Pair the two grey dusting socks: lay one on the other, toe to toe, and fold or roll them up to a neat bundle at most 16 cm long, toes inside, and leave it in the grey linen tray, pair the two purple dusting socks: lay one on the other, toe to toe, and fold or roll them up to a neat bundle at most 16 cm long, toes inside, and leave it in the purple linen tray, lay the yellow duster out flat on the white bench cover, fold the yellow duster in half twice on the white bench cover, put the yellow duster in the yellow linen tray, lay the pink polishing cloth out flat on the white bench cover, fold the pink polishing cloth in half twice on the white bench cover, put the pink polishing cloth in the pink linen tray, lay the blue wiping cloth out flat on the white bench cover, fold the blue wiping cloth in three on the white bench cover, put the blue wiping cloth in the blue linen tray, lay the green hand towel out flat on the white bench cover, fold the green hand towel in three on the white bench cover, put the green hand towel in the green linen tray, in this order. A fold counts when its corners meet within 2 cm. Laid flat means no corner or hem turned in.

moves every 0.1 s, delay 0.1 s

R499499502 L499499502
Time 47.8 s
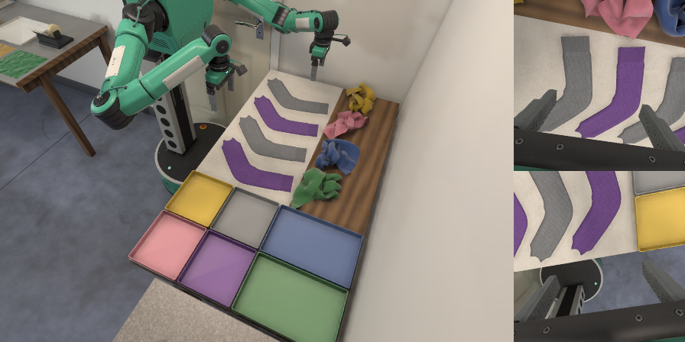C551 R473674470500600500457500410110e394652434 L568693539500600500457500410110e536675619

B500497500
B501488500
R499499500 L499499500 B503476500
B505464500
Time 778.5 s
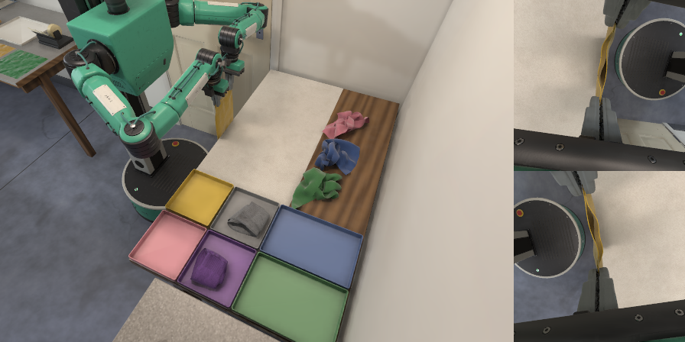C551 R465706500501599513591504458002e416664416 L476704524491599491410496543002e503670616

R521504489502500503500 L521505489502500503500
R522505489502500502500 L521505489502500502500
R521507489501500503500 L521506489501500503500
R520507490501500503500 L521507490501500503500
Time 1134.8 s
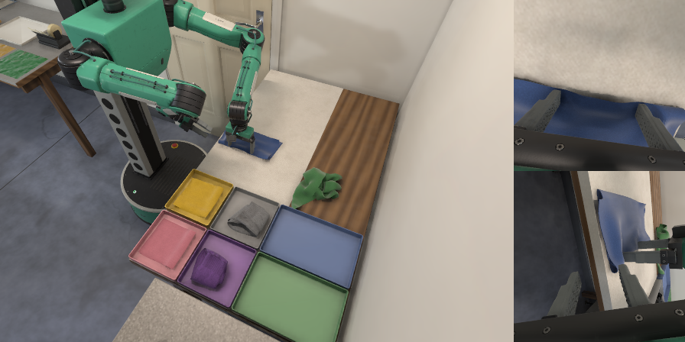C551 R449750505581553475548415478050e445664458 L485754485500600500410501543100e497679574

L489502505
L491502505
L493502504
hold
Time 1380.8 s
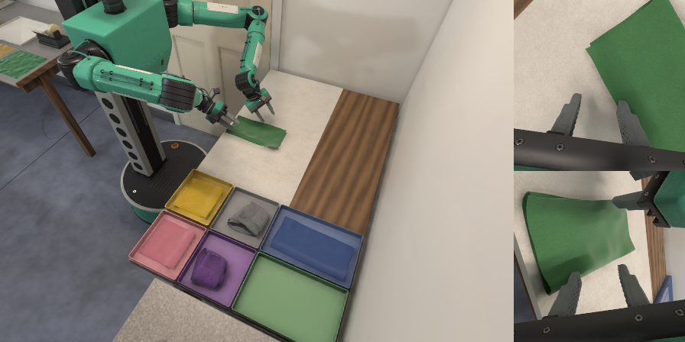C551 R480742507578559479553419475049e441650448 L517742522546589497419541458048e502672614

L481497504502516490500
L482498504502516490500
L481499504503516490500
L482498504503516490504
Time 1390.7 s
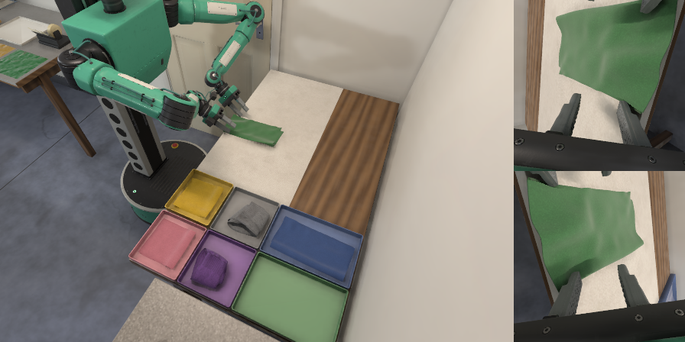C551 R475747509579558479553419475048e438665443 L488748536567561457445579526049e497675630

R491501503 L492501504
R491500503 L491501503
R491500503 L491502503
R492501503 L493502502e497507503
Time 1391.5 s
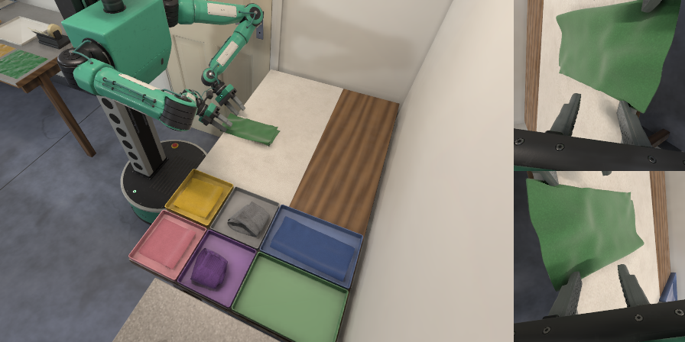C551 R471747510579558479553419475048e439666444 L484748538567561457445579526049e496677632

L498496499
L498491498
L502487494
L506486491
L512488487
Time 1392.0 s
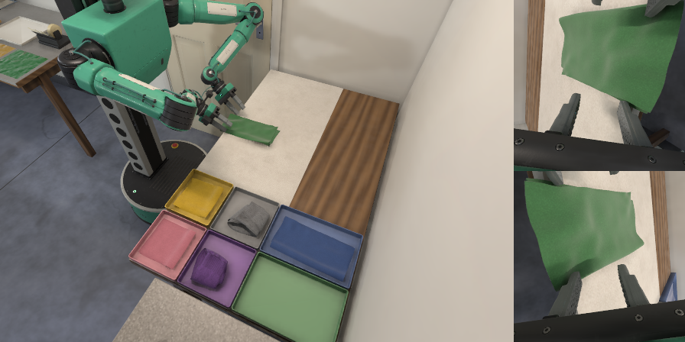C551 R471747511579558479553419475048e439666444 L485745537566561457444579527050e497676631

L518490485
L523491483e505487491
L525492481e506486490
L527494480e505488489
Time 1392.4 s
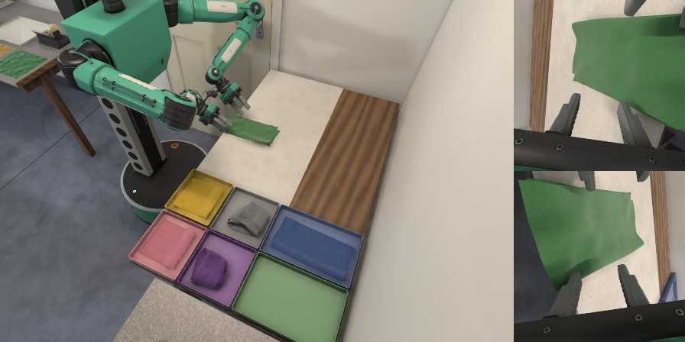C551 R471747511579558479553419475048e439666444 L493741530566561457444579527050e499670628

L529496479e504491489
L531498479e504493488
L531500480e503495488
L530501482e503496489
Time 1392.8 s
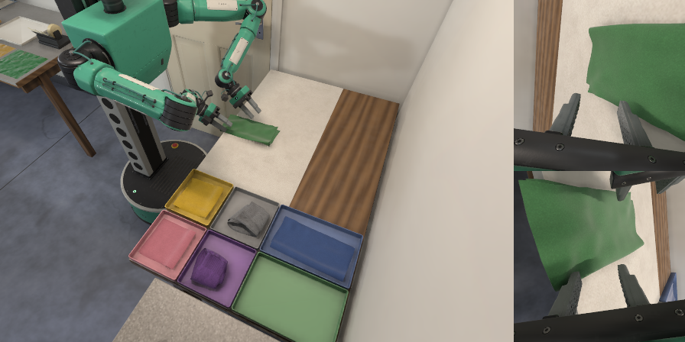C551 R471747510579558479553419475048e439666444 L506740522566561457444579527050e501667623

L529502483e503497489
L525505486e502500489
L522505488e502500489
L516509490
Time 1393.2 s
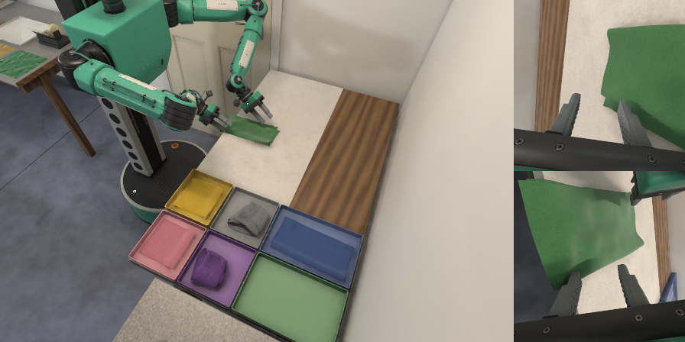C551 R471747511579558479553419475048e439666444 L517741516566561457444579527050e501666620

L511511493
L506510496
L501509499
L499506500
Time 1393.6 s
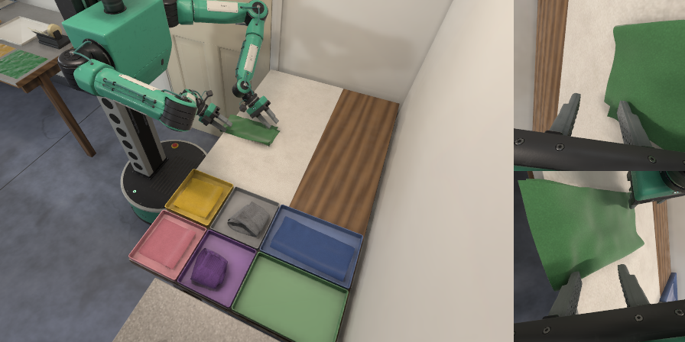C551 R471747511579558479553419475048e439666444 L523745513566562457444579527050e502668617

L499504499
L500501497
L500501495
L501501492
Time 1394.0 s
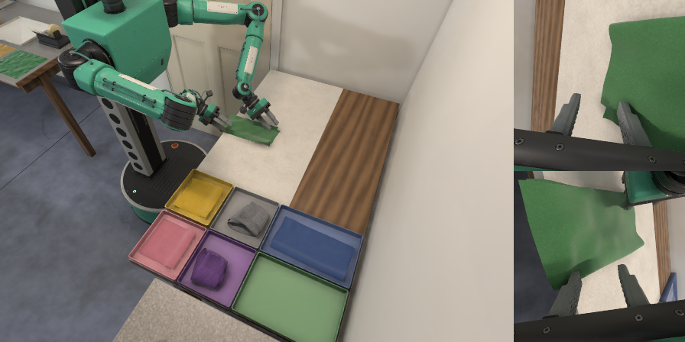C551 R471747511579558479553419475048e439666444 L523747512566561457444579527049e502669616

L501500490
L501500490
L501500491
hold
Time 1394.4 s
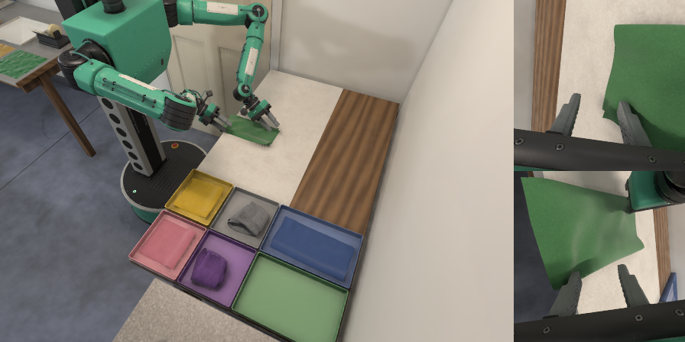C551 R471747511579558479553419475048e439666444 L524747509566561457444579527049e502670612

hold
hold
hold
L499497499
L498493500
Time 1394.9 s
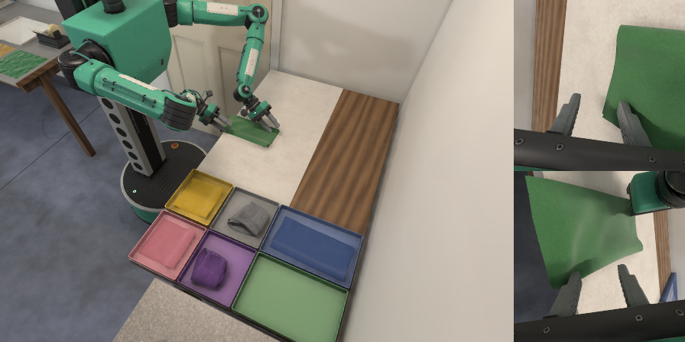C551 R471747511579558479553419475048e439666444 L524747508566562457444579527050e502669612

L494487503
L488483507499500499500e500490507
L482483511
L477486513
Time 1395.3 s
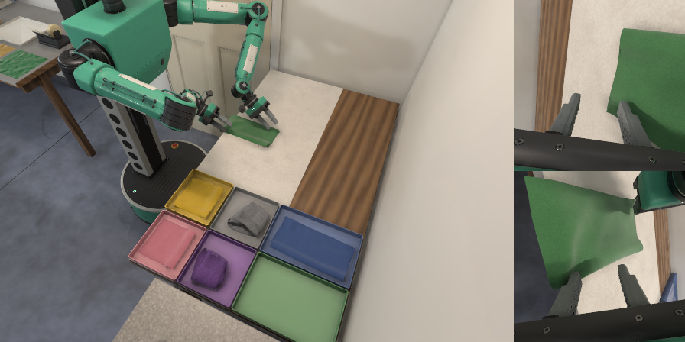C551 R471747511579558479553419475049e439666444 L521742510566561456445579526050e502667614

L474491516499501500500
R498500500 L471492516
R498497500 L469494518499500499500e498502512
R497494500 L467494517499500499500e498503509
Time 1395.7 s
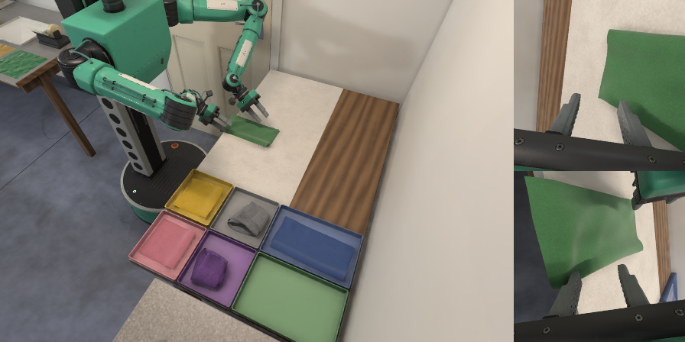C551 R471747511579558479553419475049e439666445 L510738517566560455445580526050e501667620

R497491501 L466496518499501499500e497505510
R496488503 L465498519e496508509
R494489505 L465500519499501499500e496511508
R491491506 L465502518e497512506
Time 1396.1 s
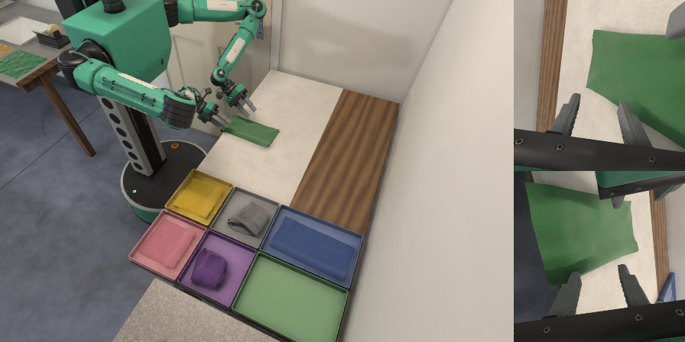C551 R470744512578558479553419475049e439664444 L496737524566559454446581525050e500668625

R489495507 L466503517e497513504
R489497508501499499500 L468503516500501499500e496514503
R489500509501499498500 L470504515499501499500e496514503
R488502510500499498500 L473505514e496515502
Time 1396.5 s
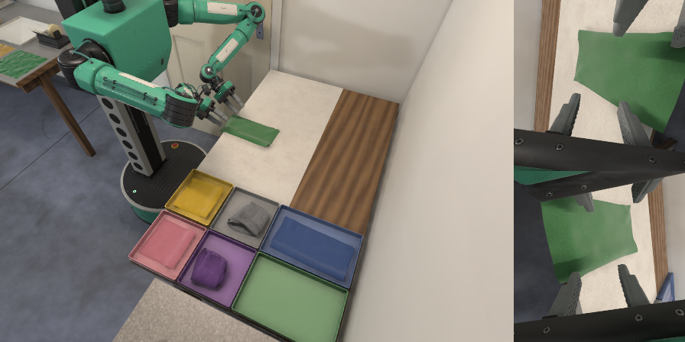C551 R466742515579558480553419475049e440665446 L483738532566558452448581525050e498674627

R488504509499499498500 L476507512e497515500
R489506508500498497500 L479509510499501499500e497515499
R491508507500499497500 L479512508498501498500e493521502
R491510508499500497500 L478516508498501497500e486532510
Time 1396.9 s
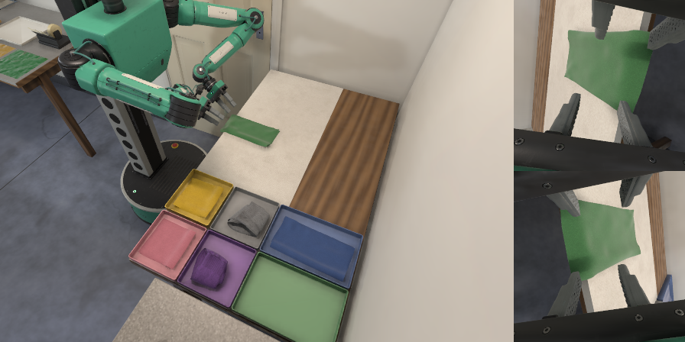C551 R461744519581555482551417476049e441669451 L473742537567556451449582524050e497680627

R491513507498500497500 L481521508498501496500e481538513
R500498501500500500500 L501498501500500500500 B500500500
hold
hold
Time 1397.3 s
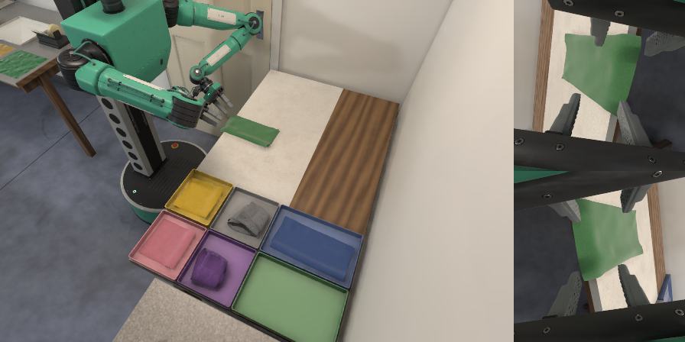C551 R460745519582553481549416476049e442673454 L470743536567554450450583524050e495686628

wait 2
L500500501
Le503495495
Le505492492
L500499501e506490491
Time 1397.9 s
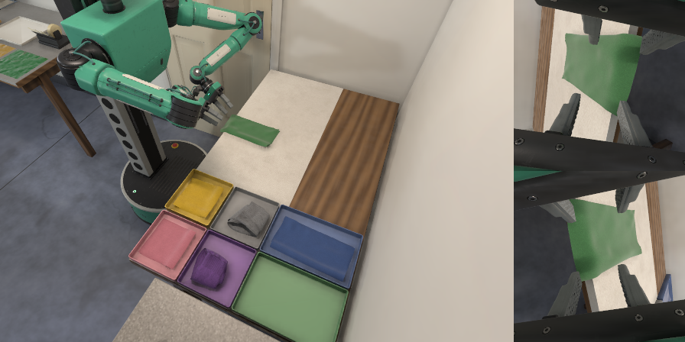C551 R460745519582554481549416476049e441671453 L471743537567554450450583524050e496684626

Le504493494
hold
hold
hold
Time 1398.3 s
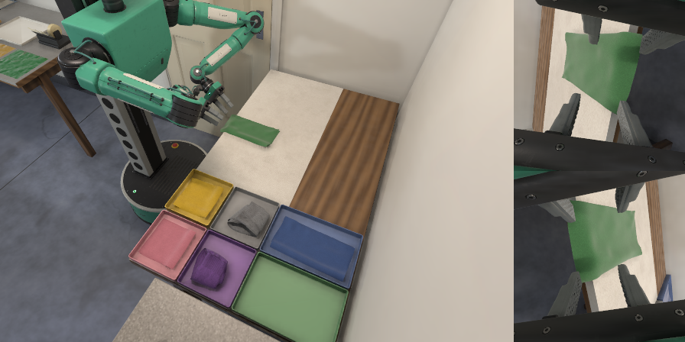C551 R460745519582554481549416476049e441671453 L471743537567554450450583524050e497683625

hold
Le505492491
Le509483480
Le511477473
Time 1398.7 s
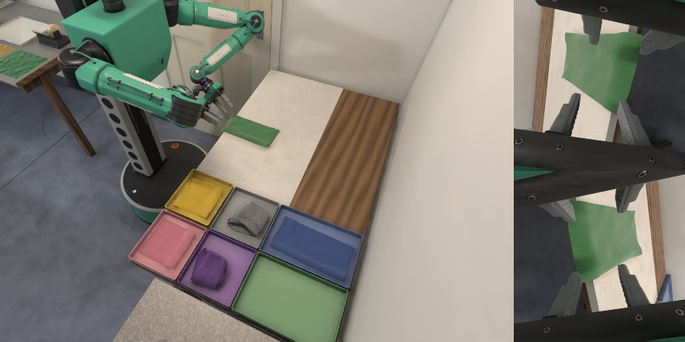C551 R460745520582554481549416476049e441671453 L471743537567554449450583523050e497682623

Le511476470
Le509479473
hold
hold
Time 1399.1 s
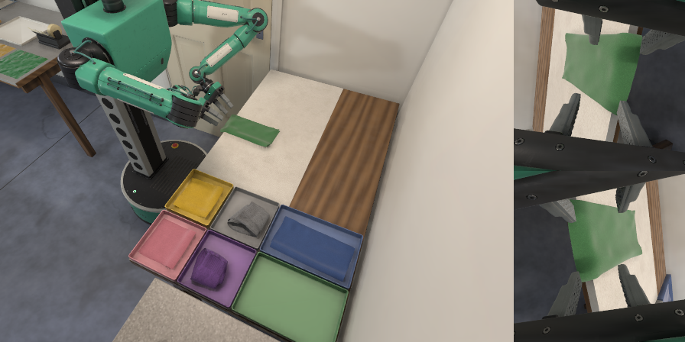C551 R460745519582554481549416476049e441671453 L471743537567554449450583523050e502672611

hold
hold
hold
R497502501 L494504502e497511505
R495505503499500500500 L489510504499500499500e493524511
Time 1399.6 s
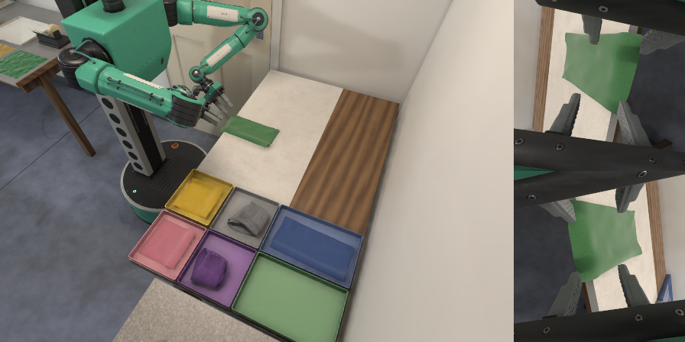C551 R460745520582554481549416476049e441671453 L471743537567554450450583524050e502672611

R492511505498500498500 L487516506498500497500e490534514
R492516505498500496500 L488519505498500496500e487536514
R496517501498500496500 L495519502498500496500e488531515
R503513497498500496500 L503515498498500495500e489522515
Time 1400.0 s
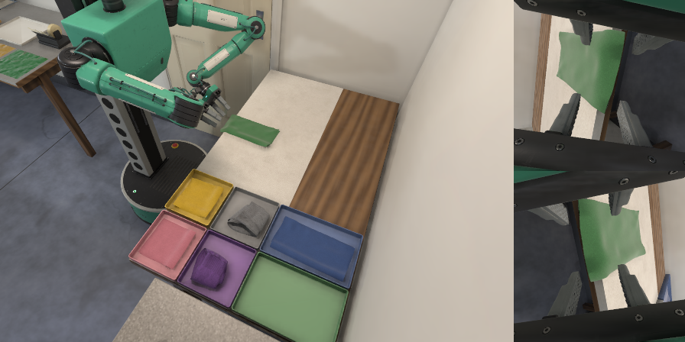C551 R458750521583551480547415478049e442676457 L466750539569551449453585522050e498685616

R509511494498500495500e496513498 L508511494498501494500e490517516
R512509493497500494500e492518491 L511507493497501494500e491514515
R513505492497500494500e490518486 L514504493497500495500e492511516
R515500493498500495500e490513484 L515500492498500496500e492507516
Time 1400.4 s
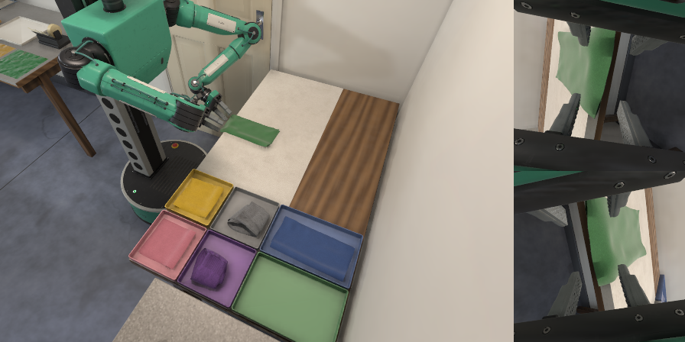C551 R461755520587544478541411481049e440682457 L469755537572544447459589519050e493693622

R515497493e489510482 L515497492499500497500e493504516
R512497494e489509482 L513496494e494503515
R507494495e491507484 L508494497e497499511
R501492499e493504489 L502492501
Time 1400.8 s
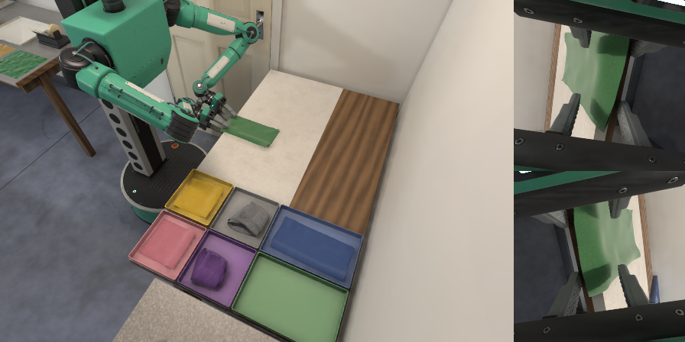C551 R468755516588540477537409482049e436687450 L476755534574540446463591518050e490696628

R498493501e496502494
L500497503
R499499501
hold
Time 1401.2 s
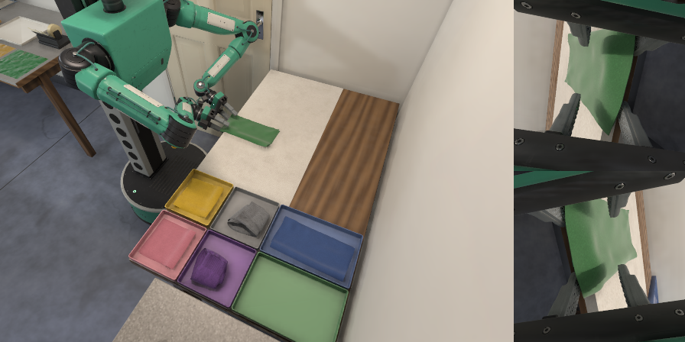C551 R468753516589541477537409482049e434688448 L477753533574540446463591518050e490695629

hold
hold
R499499502
hold
R499499502
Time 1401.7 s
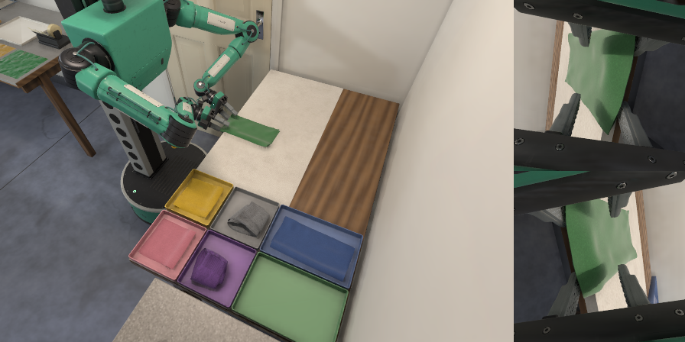C551 R468753516589540477537409482049e434689448 L477753533574540446463591517050e490695629

hold
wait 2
R499499502 L500499503
R500499504 L501499505 B500498500
R501499506 L503499508 B500494500
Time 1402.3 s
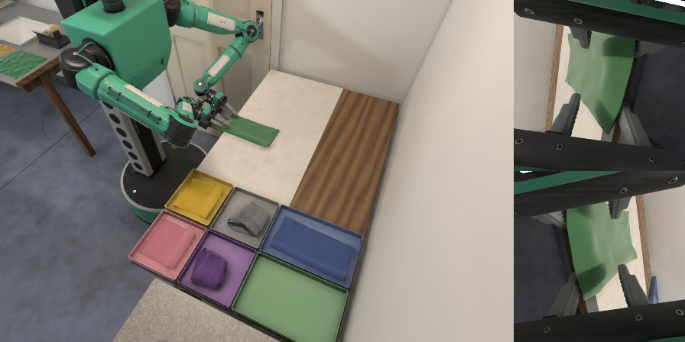C551 R469753517589540477537409482049e434689448 L477753533574540446463591517050e490695629

R498499500 L498499500500500500500 B500501500
hold
hold
R501500502
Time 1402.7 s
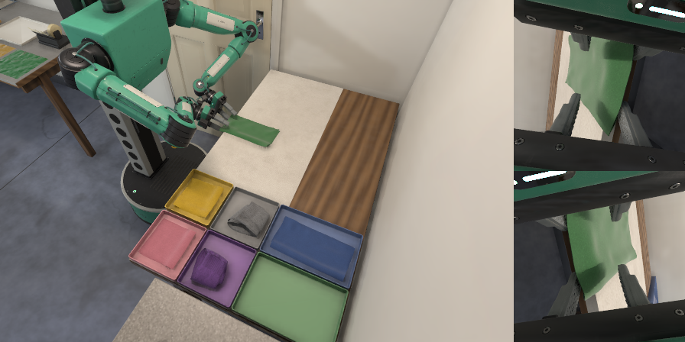C551 R468753517589540477537409482049e434689448 L476752533573540445463591517050e490695629

hold
hold
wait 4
L500499501
hold
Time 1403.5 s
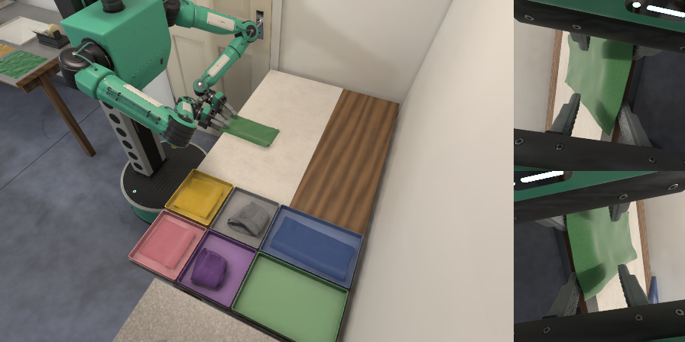C551 R468753517589540477537409482049e434689448 L476753533573540445463591518050e490695629

hold
L500500502
hold
L500499501
L500499501
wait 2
L500499501
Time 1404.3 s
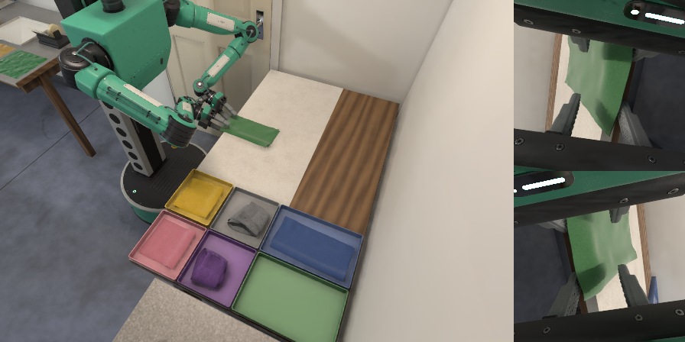C551 R468753517589540477537409482049e434689448 L476753533574540446463591518050e490696629

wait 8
R499499500
R499499499 L500500500
hold
R499500499
hold
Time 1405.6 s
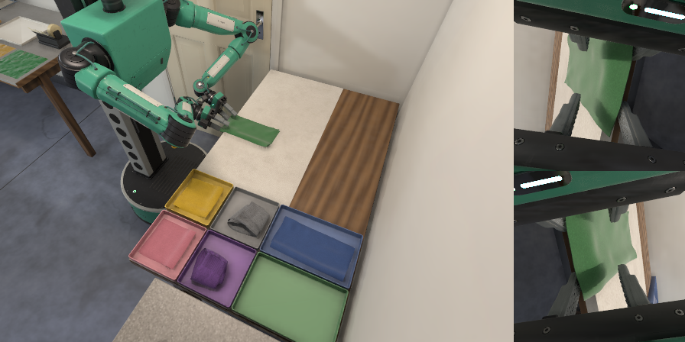C551 R468753516589540477537409482049e434689448 L476753533574540446463591517050e490696629

R499499500
hold
Le506493492
Le513484480
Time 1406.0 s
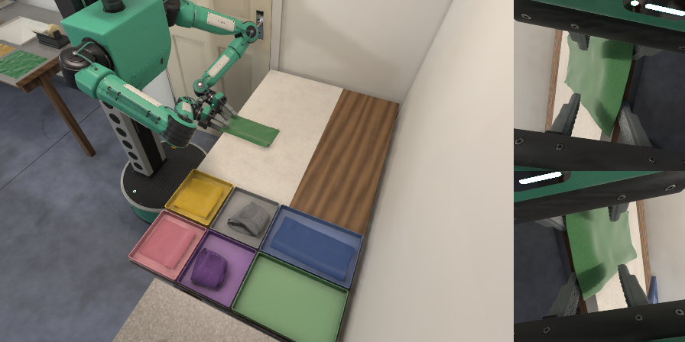C551 R468753516589540477537409482049e434689448 L476753533574540446463591517050e490696629

Le518477470
Le518475466
Le516476463
L498498500e513476462
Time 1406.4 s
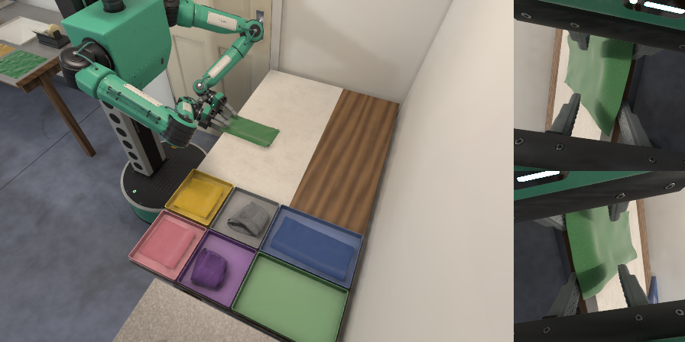C551 R469753516589540477537409482049e434689448 L476753533573540445463591517050e496688618

Le511478464
hold
Le502494491
hold
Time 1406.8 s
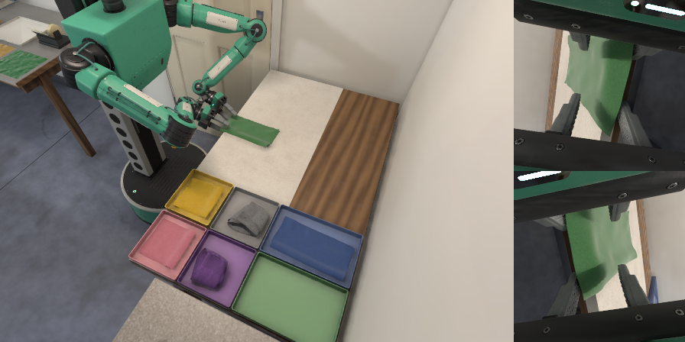C551 R468753516589540477537409482049e434689448 L476753533573540445463591517050e501680605

hold
hold
hold
R500499500 L500499500
R500499502 L500499502 B500498500
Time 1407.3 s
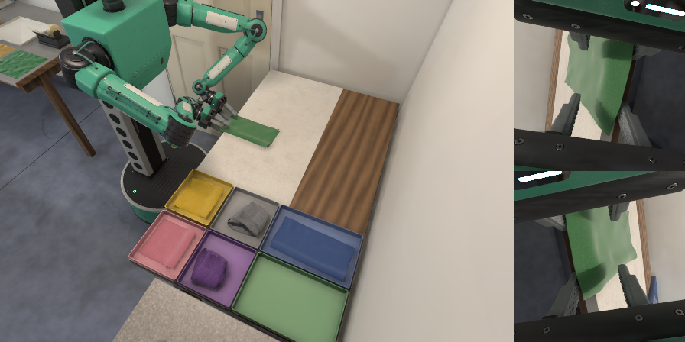C551 R468753516589540477537409482049e434689448 L476753533574540446463591517050e501680604

R501499504 L501499504 B500496500
R502499505 L502499506 B500493500
R503499507 L503499508 B500491500
R504499510 L504499510 B500488500
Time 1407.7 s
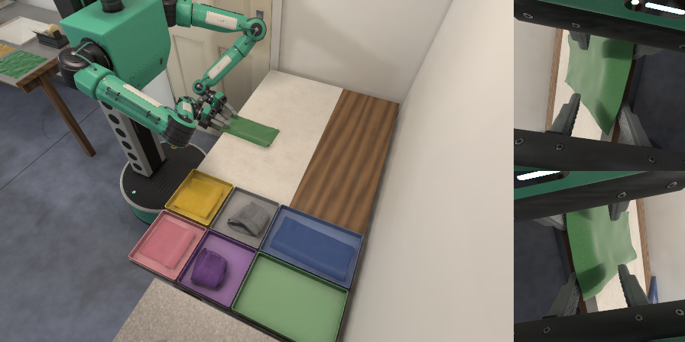C551 R469753516589540477537409482049e433689448 L476753533574540446463591517050e500679605

R504499512 L504499511 B500487500
R505499513 L505499512 B500486500
R506499514 L506499513 B500485500
R506499514e505501513 L506499514e498495522 B500484500
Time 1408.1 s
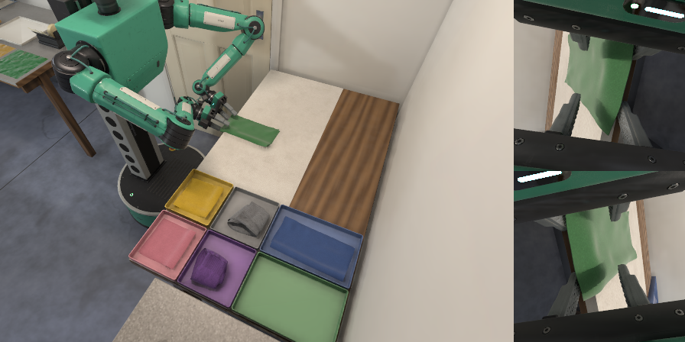C551 R469753517589540477537409483049e432691447 L476753533574540446463591517050e497676606

R506499513e505500513 L506499514e497497525 B500484500
R505499513e504501511 L506499513e496497525 B500485500
R505499513e503502510 L505499512e496496523 B500486500
R504499510e502501509 L504499511e496497520 B500487500
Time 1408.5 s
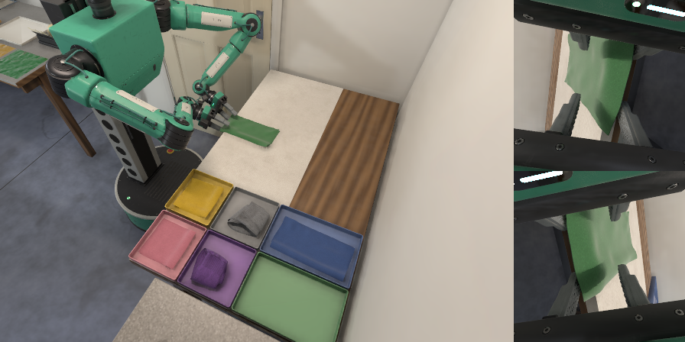C551 R469753517589540477537409482049e431691446 L476753533574540446463591517050e494675609

R503499509 L504499510e496497517 B500489500
R502499507 L503499507e497498513 B500491500
R502499505 L501499504e498498509 B500494499
L500499502
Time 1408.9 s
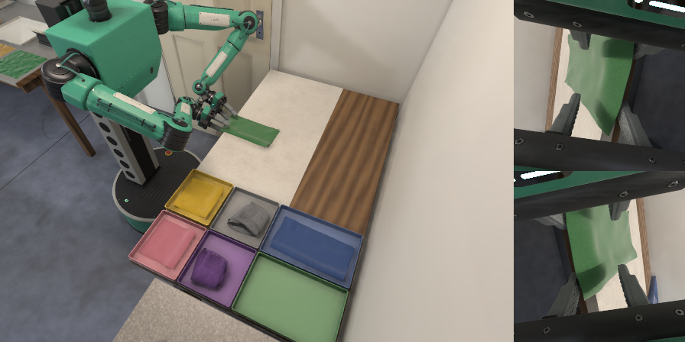C551 R468753516589540477537409482049e430692445 L476753533573540446463591518050e489674613

hold
hold
hold
hold
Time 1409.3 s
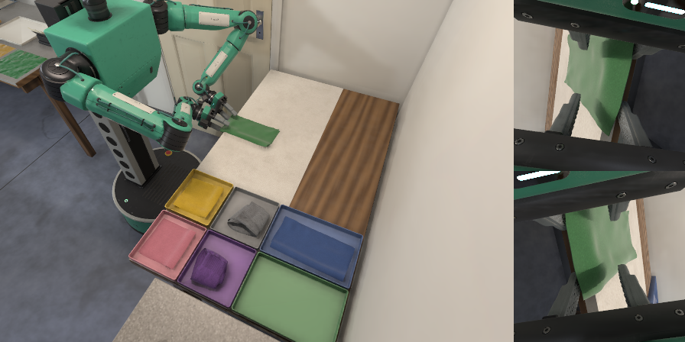C551 R468753516589540477537409482049e430692445 L476753533573540445463591517050e489674613

hold
R499500500 L499500500
R499500500e499498501 Le500498498
Re498496502 Le500497497
